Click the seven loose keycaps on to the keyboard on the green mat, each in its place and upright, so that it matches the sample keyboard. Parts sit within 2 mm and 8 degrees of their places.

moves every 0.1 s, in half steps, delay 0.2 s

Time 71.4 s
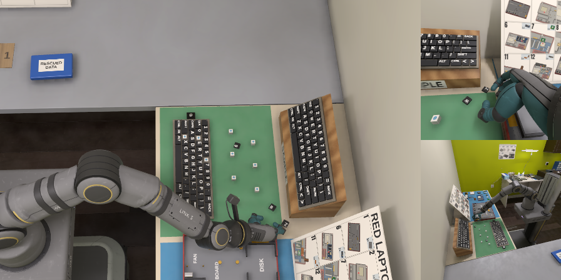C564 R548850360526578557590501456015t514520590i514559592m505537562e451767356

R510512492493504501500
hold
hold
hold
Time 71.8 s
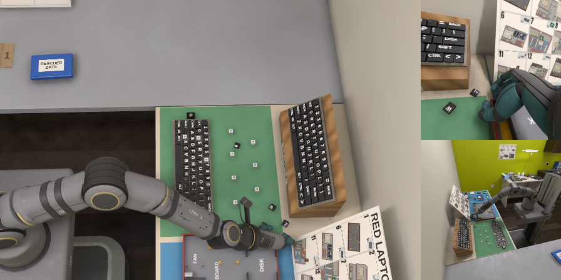C564 R551853357527582551588501452015t514520590i514559592m505537562e453770355

hold
R512508512500502500500
R525514527e509530509
R534522537
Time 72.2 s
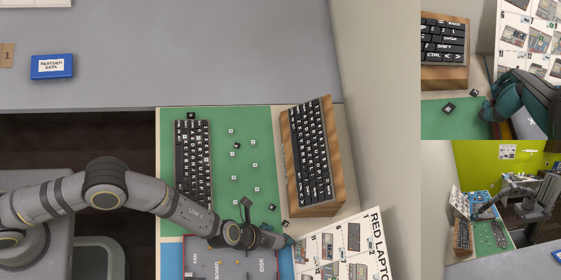C564 R552853357528582550588500452015t514520590i514559592m505537562e453770356

R534524537500502500500
R526522529
R518520519
R513522510502502501500i500501500
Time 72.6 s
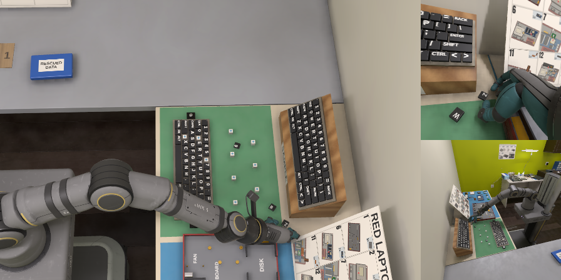C564 R556856363529582549587500450015t514520590i514558592m505537562e455776357

R505510504
R500506500
R500506500500500500500
hold
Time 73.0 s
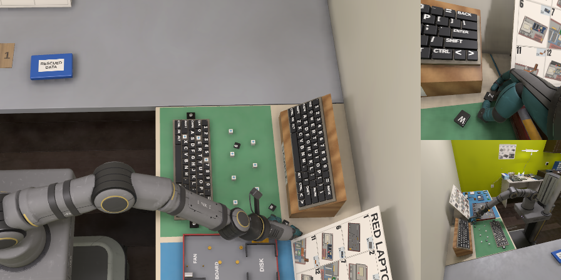C564 R558859364529582550586500450015t514520590i514558591m505537562e456779357

Rt500502501i500498501
Rt500505501i500496501
hold
Rt500504500i501495500
Ri500495500
Rt499502500i500495500
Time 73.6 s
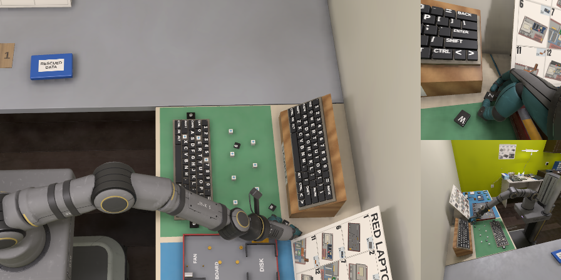C564 R558859364529582550587500450011t515523591i515555592m505537562e456779357

Rt499502500i500495500
Rt499500500i500497500
Rt499502499i500498499m500500499
R500502500t500505497i501495497m500500497
R498496499t500508496i501493496
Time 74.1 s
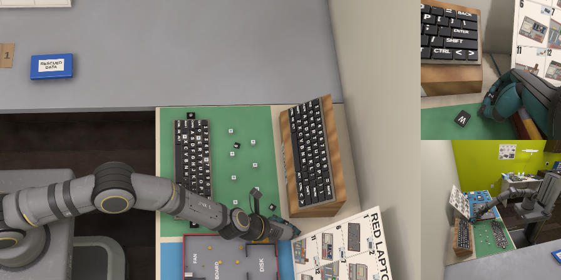C564 R558859364529582550586500450006t515525590i515550591m505537562e456779357

R499486497m500500497
R499474497t500509496i501491496m500500497
R501466498t500506498i501494498
R501466498t500504499i501496499m500500497
R500474500
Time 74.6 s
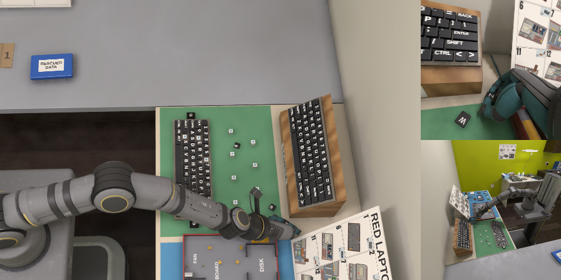C564 R558857364529582550586500450006t515525590i515550591m505537558e455777357

Rm500500498
Rm500500498
hold
hold
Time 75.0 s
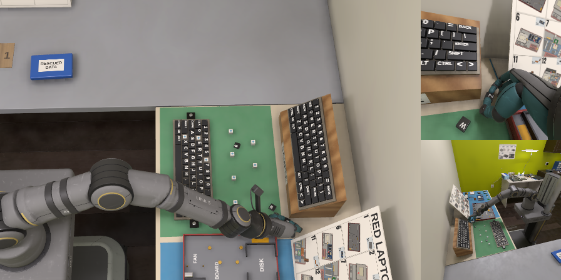C564 R558853364529582549586500450006t515525590i515550592m505537556e454775357

R497482501501496498500t500503499m500501499
R493466506503492499500t500502499i500497498
R485452513505486498500i500498499m500500501
R475450522511478496500m500499502
